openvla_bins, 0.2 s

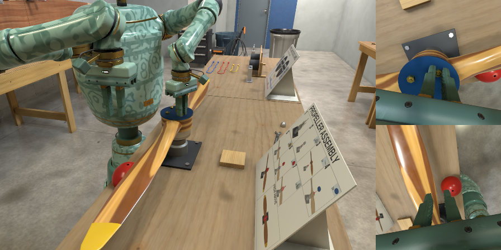R -181 -35 669, 0 90 44, -97 -10 20, 21. L -22 -46 946, 0 90 44, -68 32 -66, 12. Base. Camera 1433, 0 -90 -44

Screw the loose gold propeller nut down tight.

128 128 128 128 128 128 49 128 128 128 128 210 168 16 128 128 128
